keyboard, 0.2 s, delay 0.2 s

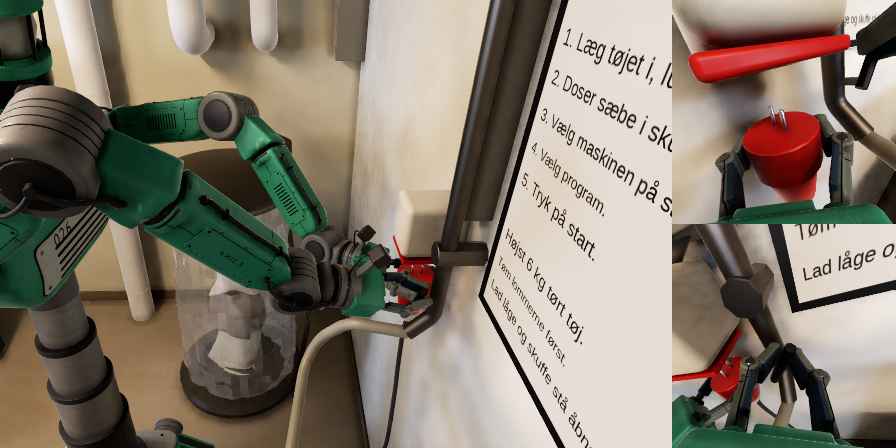R 163 484 567, 93 27 23, 8 47 -88, 11. L 190 552 682, 87 0 -50, -50 0 -87, 69. Camera 1718, 3 53 85, 100 -5 0

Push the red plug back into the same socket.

R> a1 r1 w6 k8 l1 x11 L> x10
